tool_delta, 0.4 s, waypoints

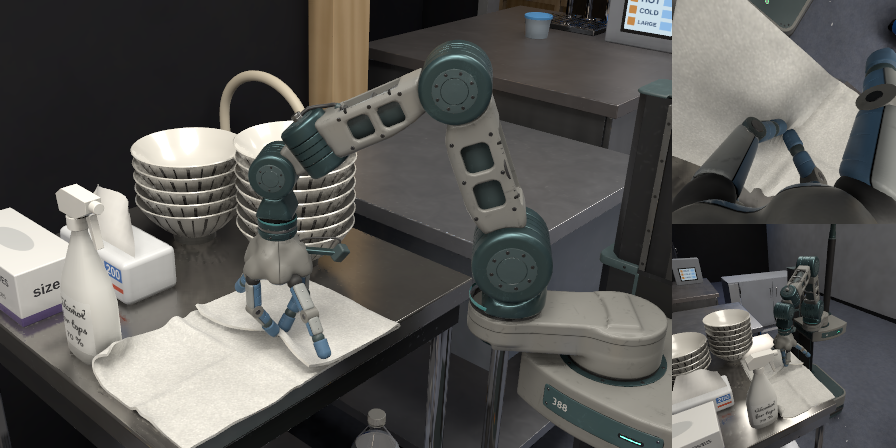R -83 714 1135, 0 100 0, -81 0 -59, 0, tips 0 -8 159, 121 0 140, 0 11 159, -119 0 142. Camera 1583, 0 43 90, 100 -1 0

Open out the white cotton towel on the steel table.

R498494482500500500500t500530477i489500507m500455462r511500508
